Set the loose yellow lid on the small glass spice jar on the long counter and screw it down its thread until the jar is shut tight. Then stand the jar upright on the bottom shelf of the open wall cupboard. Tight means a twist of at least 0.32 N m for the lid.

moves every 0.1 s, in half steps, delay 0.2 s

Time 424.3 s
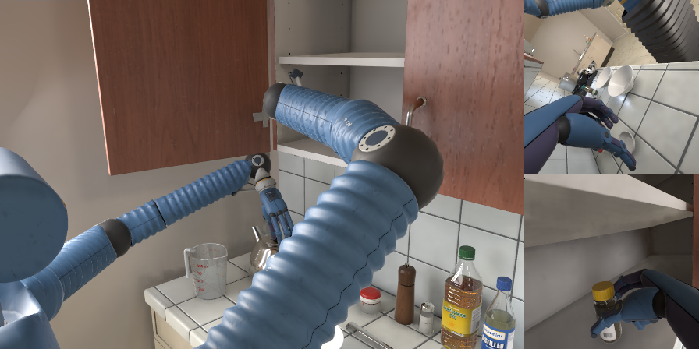C516 R557552540545551573589484457043t514513645i523572643m506571643r490536557e542539392 L508644576517598503465504594061t515496643i523421642m506421642r489420637e389628550

hold
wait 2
R498498495
hold
hold
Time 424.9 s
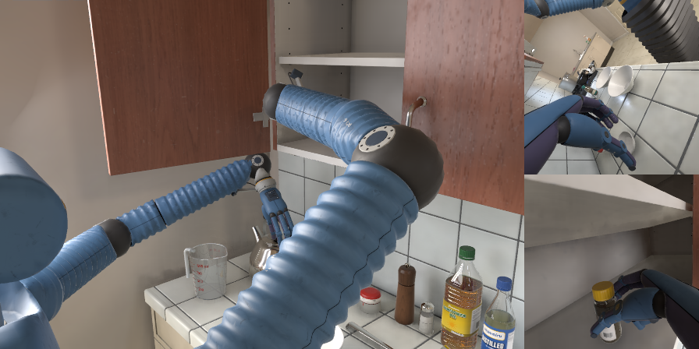C516 R557552540545551573589484457043t514513645i523572643m506571643r490536557e543540392 L508644576517598503465504594061t515496643i523421642m506421642r489420637e389628550

hold
R496498498496500498500
R496502500491500495500
R495502502490500493500
R497502501492500494500
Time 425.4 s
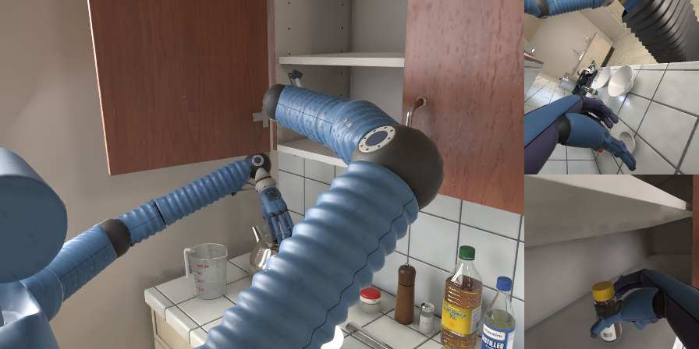C516 R557553540546551573588483457043t514513645i523572643m506571643r490536557e542540392 L508644576517598503465504594061t515496643i523421642m506421642r489420637e389628550

R498504499495500497500
R500506496
R500504496
R500502496
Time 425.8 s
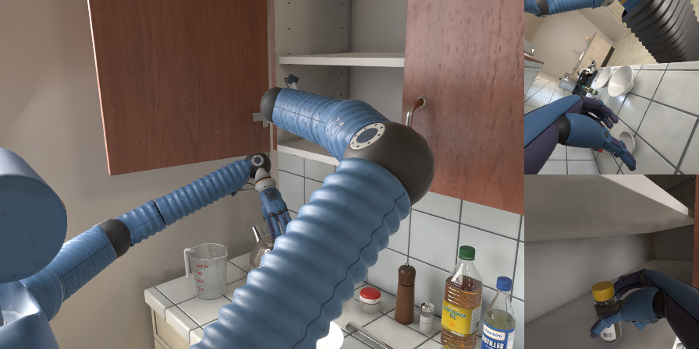C516 R556554541548554570588477458043t514513645i523572643m506571643r490536557e540539394 L508644576517598503465504594061t515496643i523421642m506421642r489420637e389628550

hold
hold
hold
R500500496t500507501i499494499m500495499
R500498496t500499500i500499500m500499500
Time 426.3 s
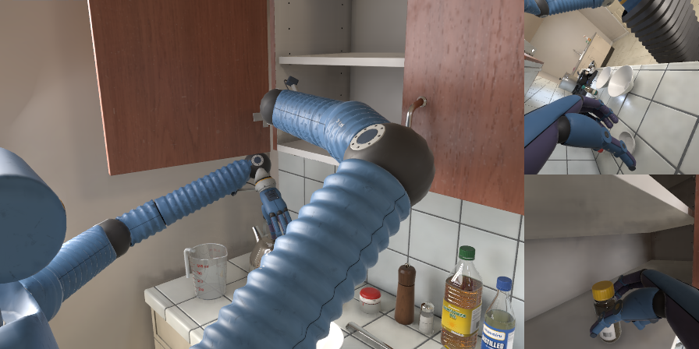C516 R556555541548554570588477458043t515513645i524572643m506571643r490536557e541539394 L508644576517598503465504594061t515496643i523421642m506421642r489420637e389628550

Ri500501500m500501500
R498496492
R483492473t499500500i500501500m500501500
R469486452t500499500i500501500m500501500
R456484438504500502500t500495499i500505499m500505499r500500501
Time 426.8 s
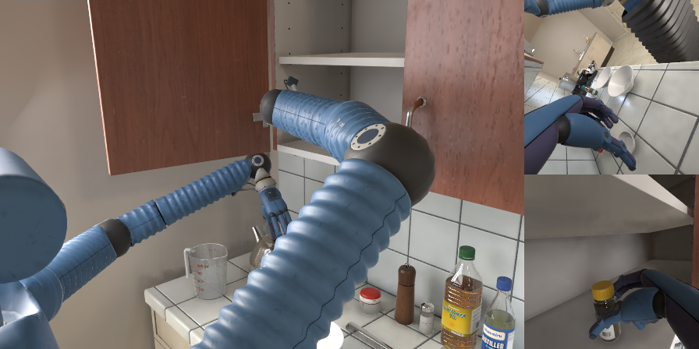C516 R556555540548554569588477458048t516511645i524574643m506573644r490536557e541539394 L508644576517598503465504594061t515496643i523421642m506421642r489420637e389629550

R449486434505500503500t500490498i500508499m500509499r500498506
R444490431508500506500t500487497i500509499m500510498
R439496431513500509500t500488498i500509500m500510499r501496507
R436500429514500512500i500507500m500508499r501498506
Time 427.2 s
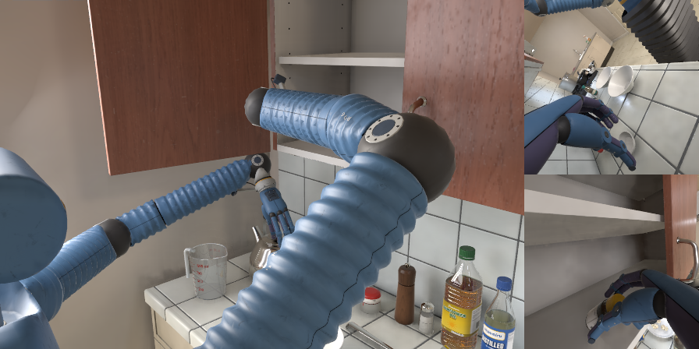C516 R547553528547552571588479457062t515503643i524580642m506580643r491534561e543535386 L508643576517598503465503594061t515496643i523421642m506421642r489420637e389628550

R434498428514502512500r501499506
R436498429517502511500m500502500r500500504
R438498433515500510500
R448498445511500508500e498484478
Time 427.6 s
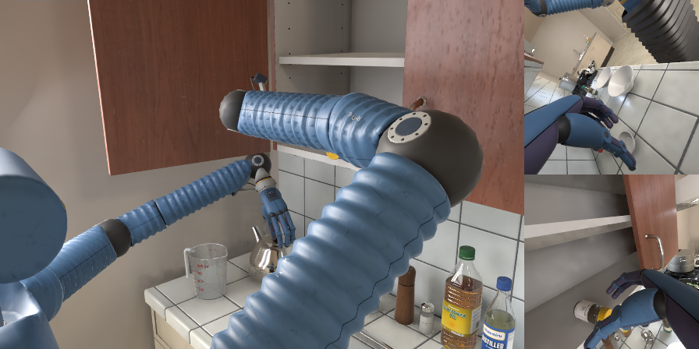C516 R533553513543548576589491455080t515494642i524589642m506589642r492532569e547533377 L508644576517598503465504594061t515496643i523421642m506421642r489420637e389629550

R464498458508500506500e484468480
R478496477504500505500e485476490
hold
hold
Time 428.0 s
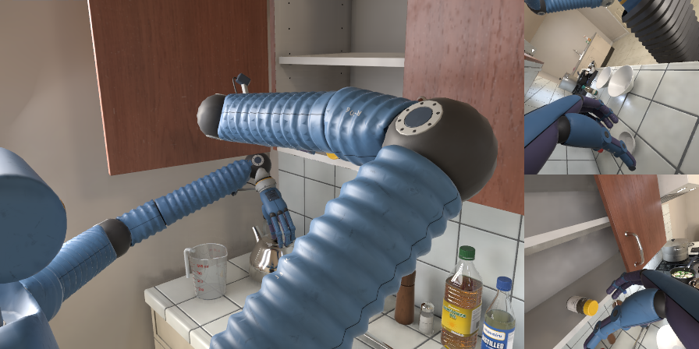C516 R524553503541543580589499455080t515494642i524589642m506589642r491532570e547529370 L508643576517598503465504594061t515496643i523421642m506421642r489420637e389628550

hold
R500496496
Rr499500505
Rr498500505
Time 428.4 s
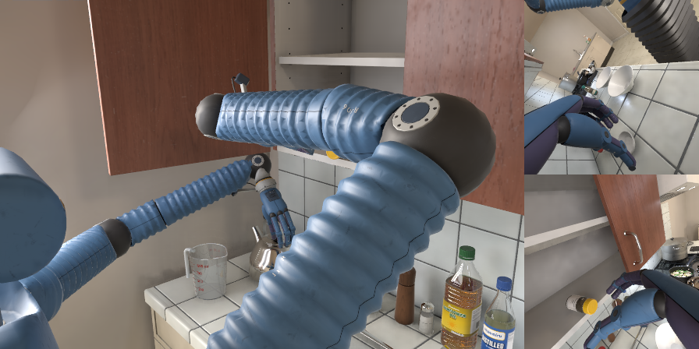C516 R524553504541544580589500455080t515494642i524589642m506589642r491532570e547528369 L508644576517598503465504594061t515496643i523421642m506421642r489420637e389628550

Rr498500505
Rr499501505
Rr499501505
Rr499501505
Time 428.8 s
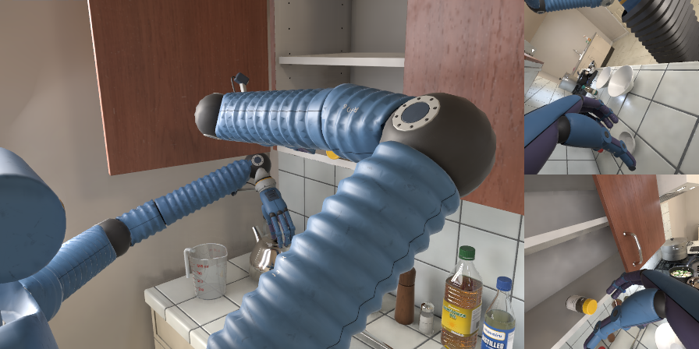C516 R523553503541544580589500455080t515494642i524589642m506589642r489531576e547527369 L508644576517598503465504594061t515496643i523421642m506421642r489420637e389628550

Rr500501505
Rr500502505
Rr500502505
Rr500502505
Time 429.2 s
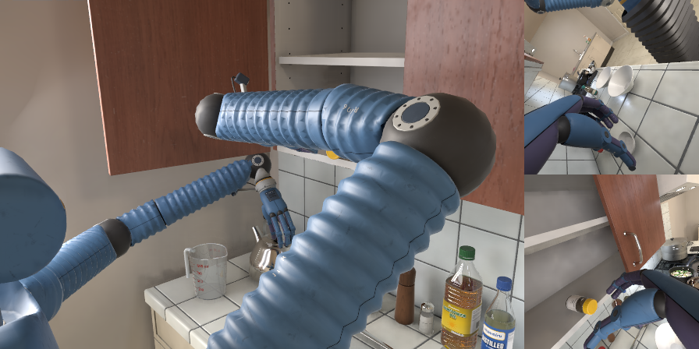C516 R524553503541544580589500455080t515494642i524589642m506589642r489533583e547527369 L508644576517598503465504594061t515496643i523421642m506421642r489420637e389628550

Rr500502505
Rr500502505
Rr500503505
Rr500502504
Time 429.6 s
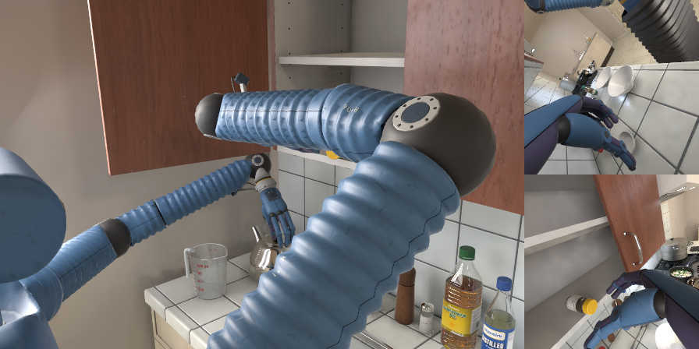C516 R523553503541544580589500455080t515494642i524589642m506589642r489536589e547527369 L508644576517598503465504594061t515496643i523421642m506421642r489420637e389628550

Rt500498500i500503501m500501501r500502504
Rt500491500i500511501m500506501r501505512
Rt500483497i499517500m500514500r501522531
Rt500483497i499517499m500518499r501547538
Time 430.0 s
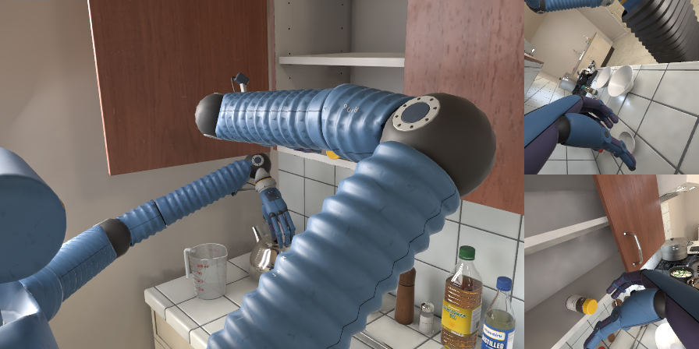C516 R523553503541544580589500455083t515492642i524591643m506590642r489538596e547527369 L508644576517598503465504594061t515496643i523421642m506421642r489420637e389628550

Rt500488497i499511499m500515499r501557528
Rr499548511
Rr499525501
Rr499512499
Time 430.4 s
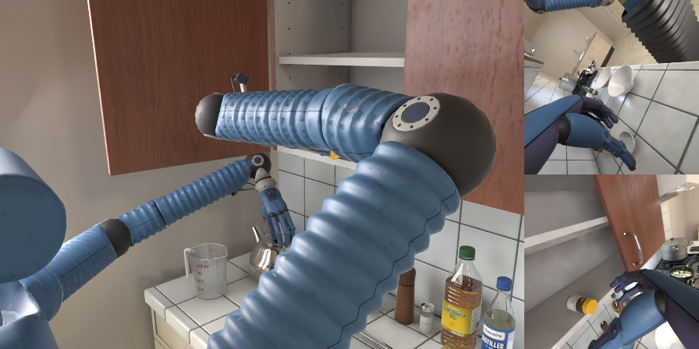C516 R523553503541544580589500455116t515475639i523610642m506610642r491593638e547527369 L508644576517598503465504594061t515496643i523421642m506421642r489420637e389628550

R501496498499500502500t500502501i500498500m500498500r500499499
R515492510489502508500t500506502i500495500m500494500r500493500
R528490524477506513500t500509502i500492500m500491500r500489500
R535490532471508516500t500510501i500490500m500490500r500489500
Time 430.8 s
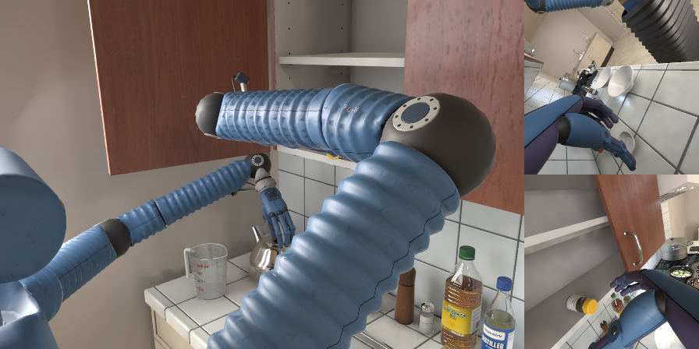C516 R524553504540545580589500455116t515474639i523609642m506610642r490608637e547528369 L508644576517598503465504594061t515496643i523421642m506421642r489420637e389628550

R537490533470508518500t500508502i500490500m500490500r500490500e468492542
R537488533472506519500t500507502i500490500m500489500r500490500e456482540
R536484531473506517500t500511500i500490500m500489500r500490500e458490548
R536486531471506516500t500512500i500489500m500489500r500495500e465506561
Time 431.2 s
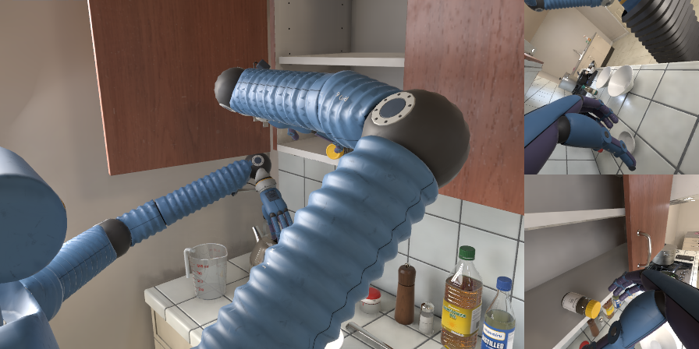C516 R531553511537566566587501450096t515486642i523597642m506597642r490594637e542527376 L508644577517598503465504594061t515496643i523421642m506421642r489420637e389628550

R538492531473508517500t500505499i500495500m500495500r500495500e459504564
R533502531479506514500t500504500i500495500m500495500e455500558
R528510529486504509500t500500501i500499500m500499500e465510552
R524520527494502503500t500503502i500495500m500498500
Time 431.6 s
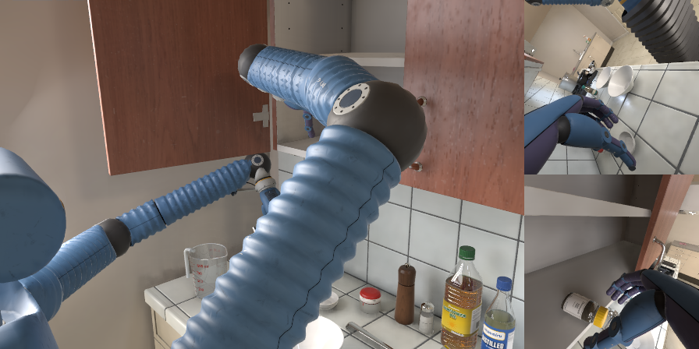C516 R539552518531582548584501446077t515494645i523586642m506586642r490586637e534525385 L508644576517598503465504594061t515496643i523421642m506421642r489420637e389628550

R523528526t500496497i500498500 L500494496
R518528521t500499496
R513526514t500504498
R509520509t500501501i500498500m500498500
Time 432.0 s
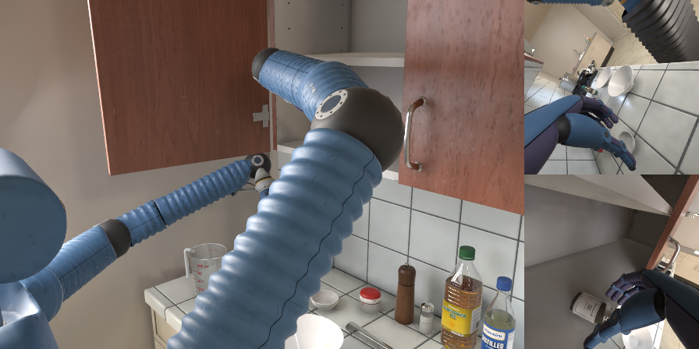C516 R544558524529585544583500444074t515494643i523582642m506584642r490584637e530527392 L508644576517598503465504594061t515496643i523421642m506421642r489420637e390629550

R504512505500500500500t500500499i500501500m500499500
Rt500502500
Rt500500499m500501500
R500496496t500503501
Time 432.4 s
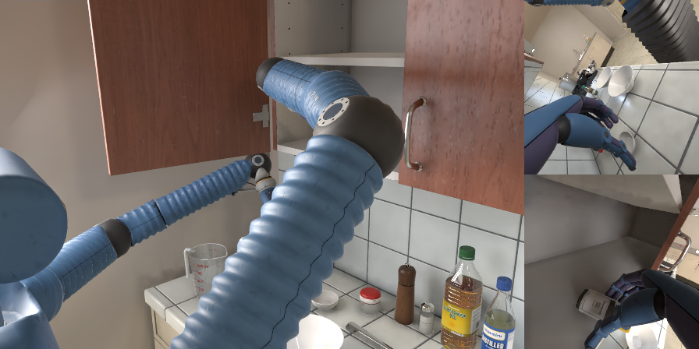C516 R545562527529585544583500445071t515496642i523582642m506582642r490584637e531530395 L508644576517598503465504594061t515496643i523421642m506421642r489420637e390629550

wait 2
Rt501509501i502495500m500496501r500508500
Ri502496501m500497502
Rt501509501i502496501m500497502r500508500
Rt501510501i501496501m500496501r500508500
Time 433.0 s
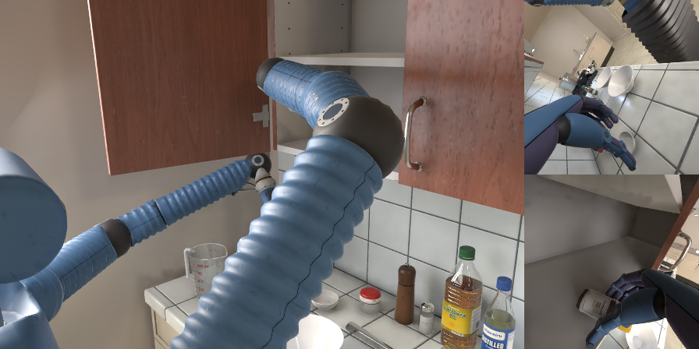C516 R545562527529585544583500445066t515501643i523582642m506582642r490586637e531530395 L508644576517598503465504594061t515496643i523421642m506421642r489420637e390629550

Rt501510500i500495500m500495500r500508500
Rt501509500i500495500m500494500r500507500
Rt501510500i500495500m500494500r500505500
Rt501510500m500494499
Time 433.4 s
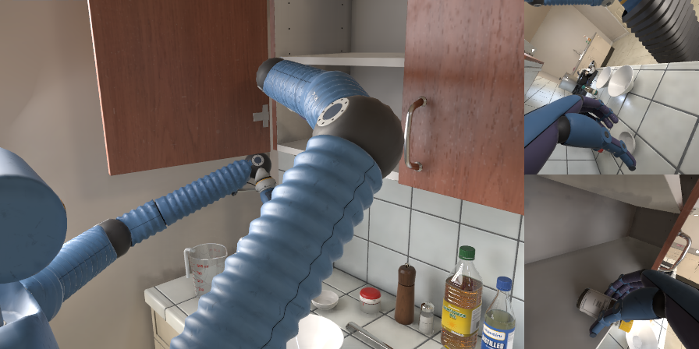C516 R545562527529585544583500445048t517514644i525577644m506577644r490598638e531530395 L508644576517598503465504594061t515496643i523421642m506421642r489420637e390629550

Rt501510500r500501500
Rt501510499
Ri499494499
Rt501510499
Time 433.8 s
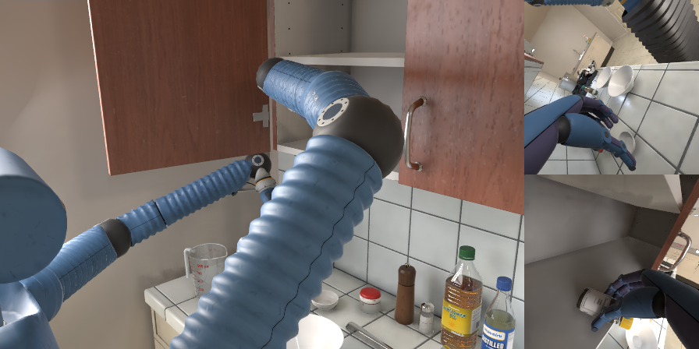C516 R545562527529585544583500444042t518520645i526578644m506576645r490602638e531530395 L508644576517598503465504594061t515496643i523421642m506421642r489420637e390629550

hold
R496488491
R491474484
R490470481
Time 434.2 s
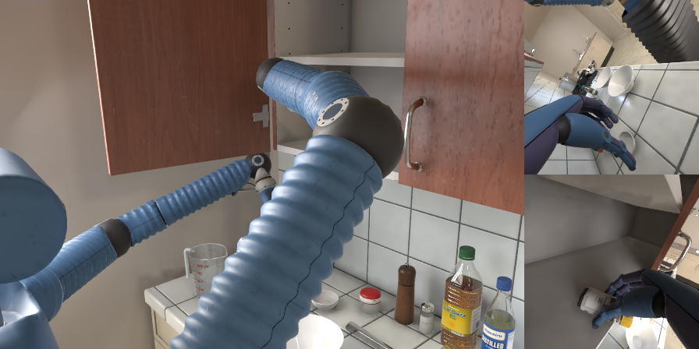C516 R545562527529585544583500445040t519523645i526579644m506578645r490602638e531530395 L508644576517598503465504594061t515496643i523421642m506421642r489420637e390629550

R494478486
hold
hold
hold
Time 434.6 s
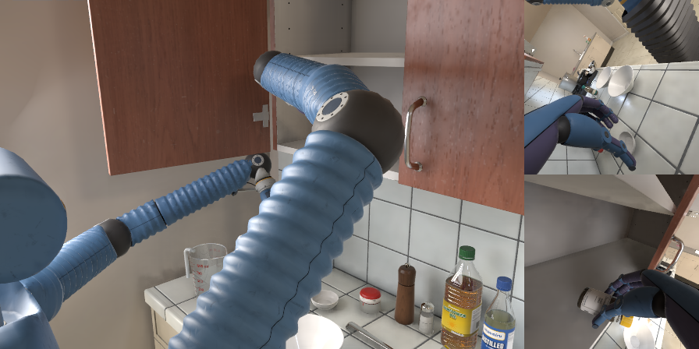C516 R544558525529585544583500445040t519524645i526580644m506578645r490602638e530528393 L508643576517598503465504594061t515496643i523421642m506421642r489420637e390628550

L499496497
R494492490501500498500
R471476464508508493500
R447460438516514486500e484460466
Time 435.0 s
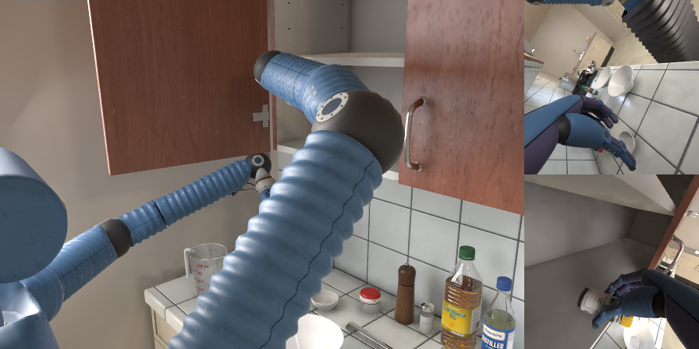C516 R544558525529585544583500445040t519524645i526580644m506578645r490602638e530528393 L508644576517598503465504594061t515496643i523421642m506421642r489420637e390629550

R434450424520518484500e459434453
R437452428522524489500
R459468453530544512500
R488490484539562537500
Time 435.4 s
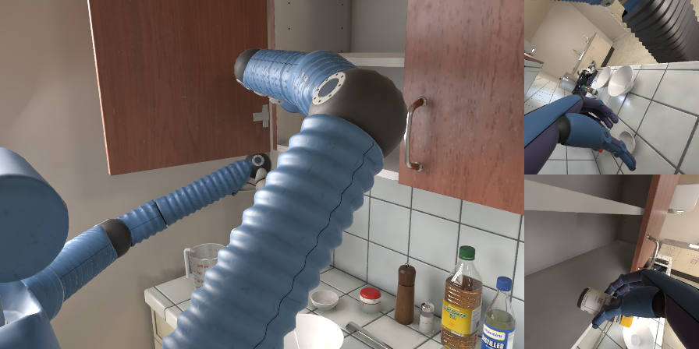C516 R536552515540578549578500438040t519524645i526580644m506578645r490602638e527519384 L508644576517598503465504594061t515496643i523421642m506421642r489420637e389628550

R506502501545574551500
R506502501548578555500
R502496496549578556500
R498492492549578556500
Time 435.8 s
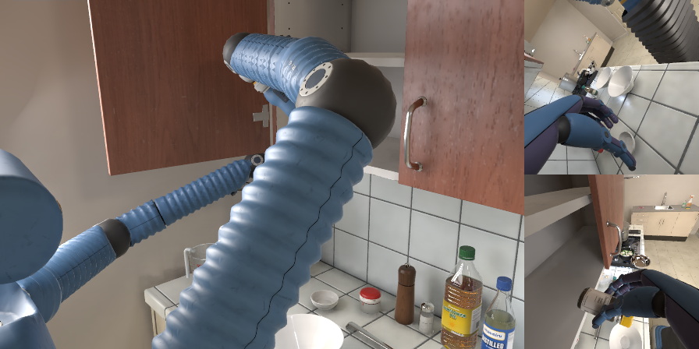C516 R531548510546573552544532416040t519524645i526580644m506578645r490602638e526520386 L508644576517598503465504594061t515496643i523421642m506421642r489420637e390629550

R498492490549578556500
R499496493549578556500
R504498497549578556500
R503498499549578556500
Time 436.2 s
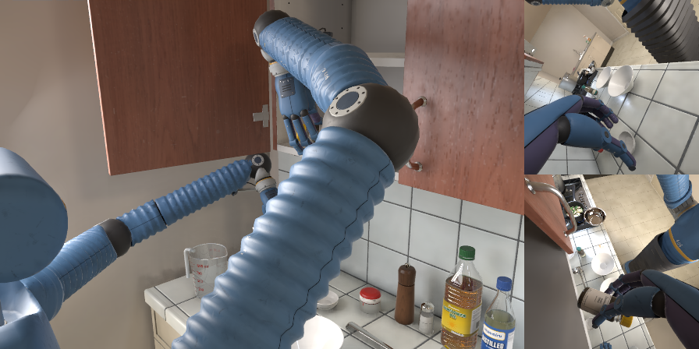C516 R531548510546573551477565428040t519524644i526580644m506579645r490602638e534527387 L508643576517598503465503594061t515496643i523421642m506421642r489420637e389628550

R502498496549576556500
R500496496551576557500
R498494495551578557500
R500496496552578555500e543510423
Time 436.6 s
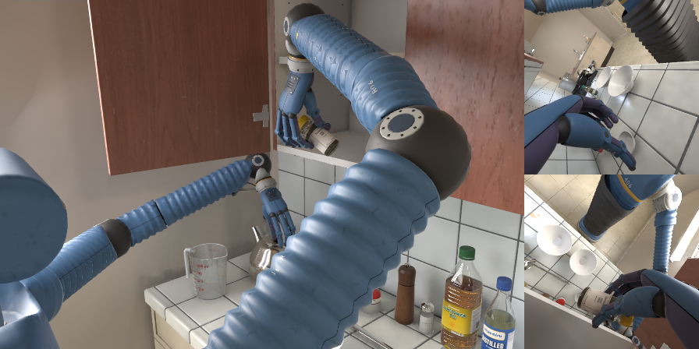C516 R531548510546573550423561482040t519524645i526580644m506579645r490602638e546533377 L508644576517598503465504594061t515496643i523421642m506421642r489420637e390629550

R500496496550572551500
R500494496546568550500
R514496516541554533500
R536500547532538508500
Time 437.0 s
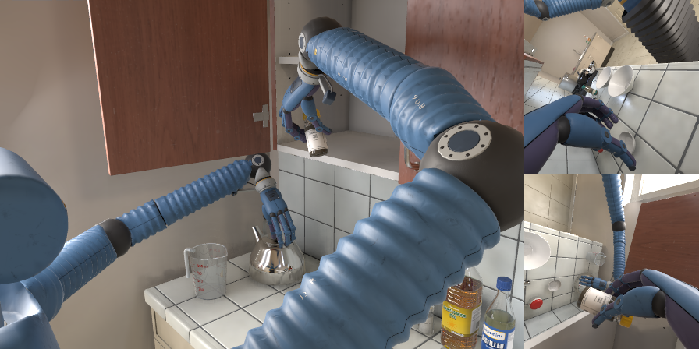C516 R531548510546573550414523546040t519524645i526580644m506579645r490602638e555533360 L508643576517598503465504594061t515496643i523421642m506421642r489420637e389629550

R552504569524528490500
R557502576522524484500
R557502571520522484500 L499496497
R555502566517520484500
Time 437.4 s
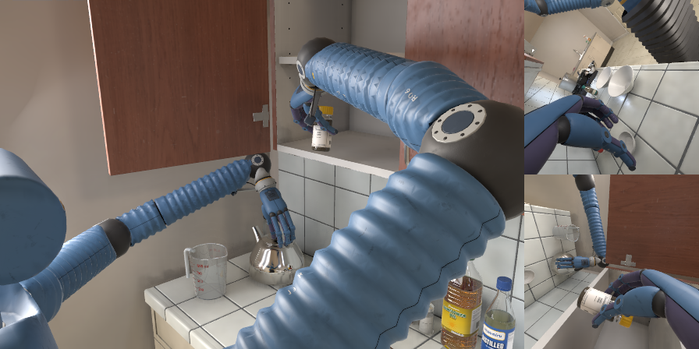C516 R538548519554567551432499574040t519524645i526580644m506578645r490602638e551527357 L508643576517598503465504594061t515496643i523421642m506421642r489420637e389629550

R554502556514516487500e471496559
R551504545511510492500e486512556
R544506533e498522546
R535510523
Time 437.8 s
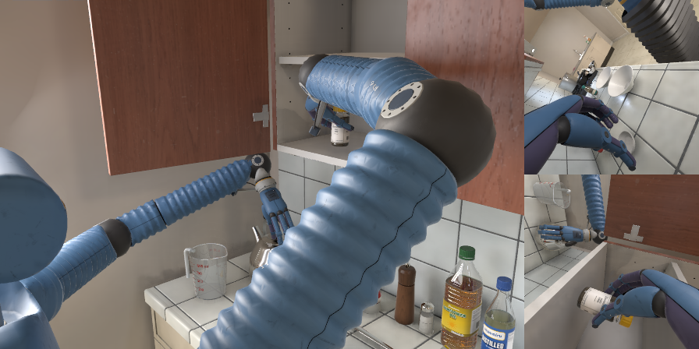C516 R550549534568555549444496582040t519524645i526580644m506578645r490602638e544523367 L508644576517598503465504594061t515496643i523421642m506421642r489420637e389628550

R521502511 L502496496
R508496502
hold
hold
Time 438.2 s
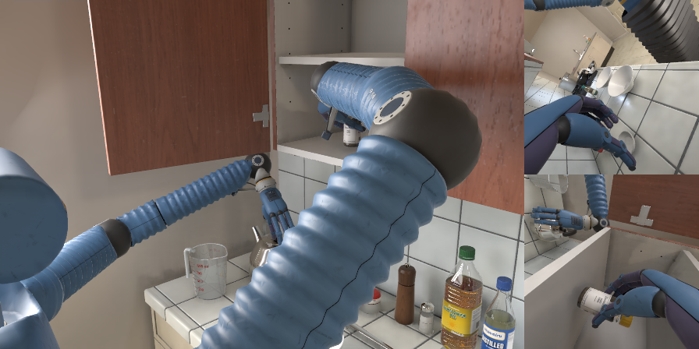C516 R558551540569554549445495583040t519524645i526580644m506578645r490602638e544526372 L508644576517598503465504594061t515496643i523421642m506421642r489420637e389629550

hold
R499504497 L499496497
R499512497
R500512496
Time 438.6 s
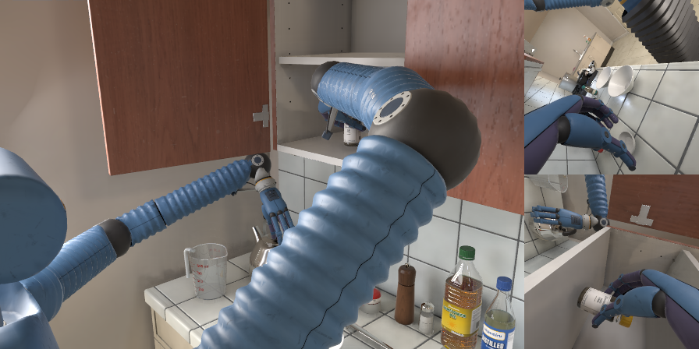C516 R557551540569553549445495583040t519524645i526580644m506578645r490602638e544526372 L508643576517598503465504594061t515496643i523421642m506421642r489420637e389629550

R498508495
hold
R498498495
hold
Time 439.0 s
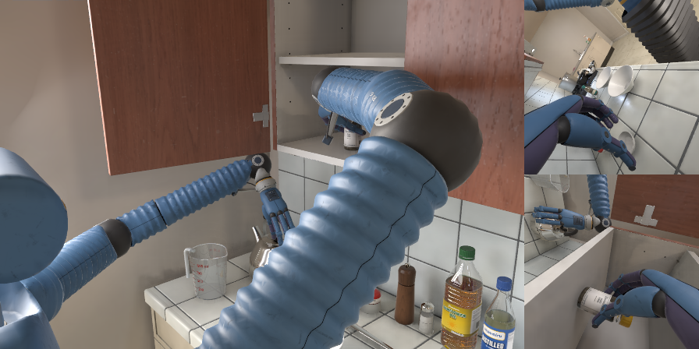C516 R558554540569553549445495583040t519524645i526580644m506578645r490602638e544527372 L508644576517598503465504594061t515496643i523421642m506421642r489420637e389629550

hold
Rt499499500i500496500m500496499
Rt501500500i501500500m500499500
Rt501500500i500501500m500501500r500501500
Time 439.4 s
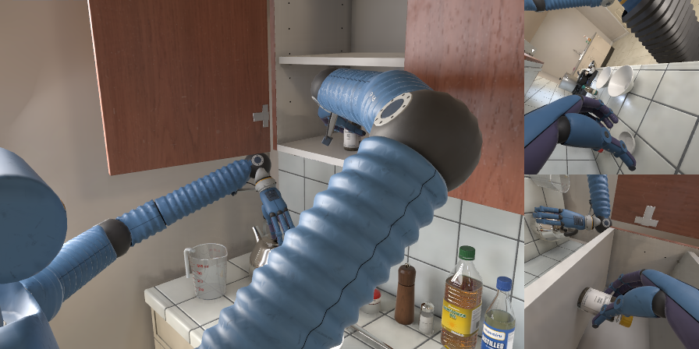C516 R557554540569553549445495583040t519524644i526580644m506579645r490602638e544527372 L508644576517598503465504594061t515496643i523421642m506421642r489420637e389629550

Rt501500500
Ri499501500m500501500r500502500
Rt500499500i500501500m500501500r500502500
Rt499494500i500505499m500505499r500505500
Rt497486499i499505498m500505497r500507500
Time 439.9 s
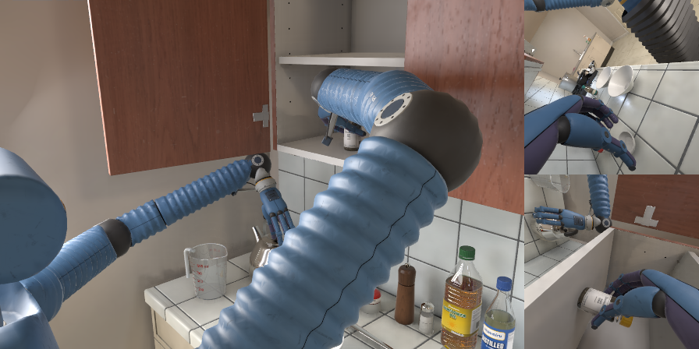C516 R557554540569553549445495583044t520522645i526581644m506581646r490604638e544527372 L508644576517598503465504594061t515496643i523421642m506421642r489420637e389629550

Rt496480498i498506498m500506497
Rt497483498i498506499m500506498
Rt498487498i499508500m500507499
Rt499490498i499509500m500508500
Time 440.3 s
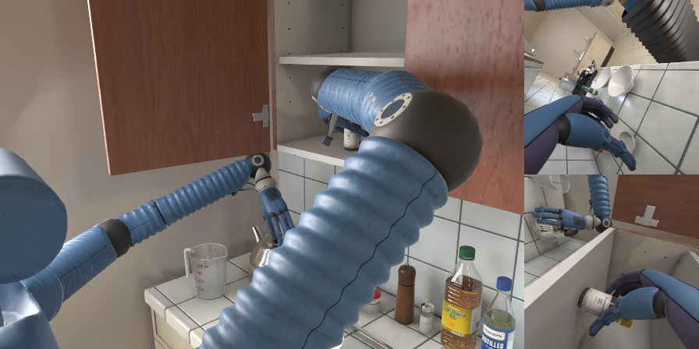C516 R557554540569553549445495583062t517509644i525587643m506586643r490611638e544527372 L508644576517598503465504594061t515496643i523421642m506421642r489420637e389629550

Rt500490499i499509500m500509500
Rt500490502i499510500m500510500
Rt501495502i500508500m500509500
Rt500492499m500505500
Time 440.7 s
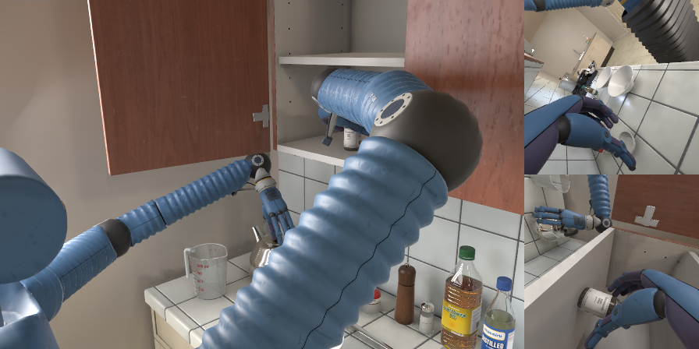C516 R557554540569553549445495583088t515494642i523598643m506596642r490611638e544527372 L508644576517598503465504594061t515496643i523421642m506421642r489420637e389629550

Rt499492497i500500499m500501500
Rt499496498i500498500m500498500
Ri500498500m500497500
Rt500501499i500498500
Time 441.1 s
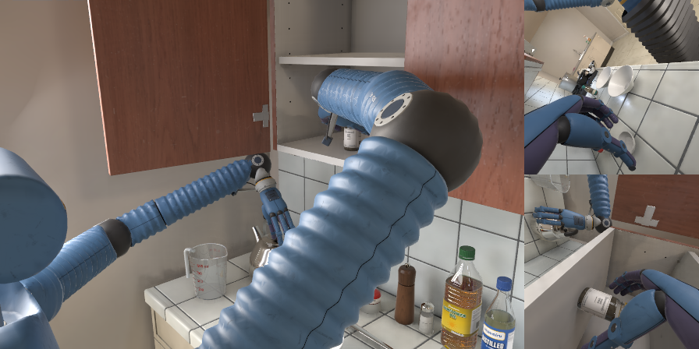C516 R557554540569553549445495583105t515484642i523605642m506604642r490611638e544527372 L508644576517598503465504594061t515496643i523421642m506421642r489420637e389629550

Ri500497500m500497500
Ri500497500
R497496494i500497500
R482496483
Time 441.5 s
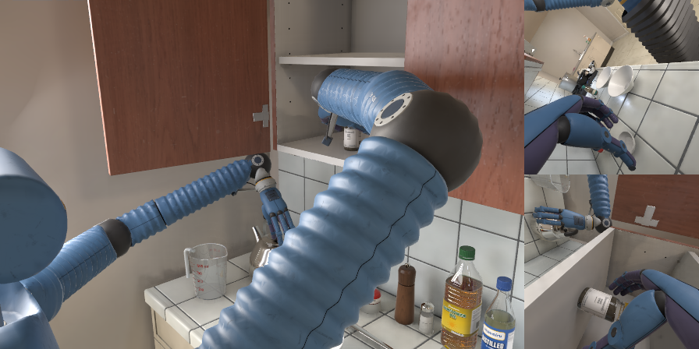C516 R557554540569553549445495583102t515484641i523602642m506601642r490611638e544527372 L508644576517598503465504594061t515496643i523421642m506421642r489420637e389629550

R467496473
R455496465498498499500
R451494460497498496500
R446496457492494494500e485480485
